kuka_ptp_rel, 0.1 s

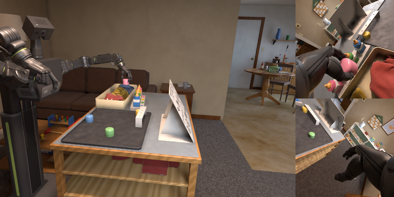R joints 30 126 -24 101 137 -59 -26, 384 -472 333, 0 0 -100, 96 29 0, 56, tips 13 5 105, 20 74 105, 5 74 105, -9 34 55, -18 33 50. L joints 106 86 -96 98 97 -64 -7, 495 441 202, 0 0 -100, -95 32 0, 41, tips 14 -12 104, 21 -64 105, 5 -65 106, -8 -36 47, -18 -35 43. Torso joints 670. Base. Camera 839 -1154 521, -10 96 -27, 99 11 4

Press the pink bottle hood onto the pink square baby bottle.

R: GRIP(56.4)
L: PTP_REL {A1 -0.45, A2 -0.73, A3 0.07, A4 -2.11, A5 -1.96, A6 0.54, A7 3.03}
L: GRIP(25.9)
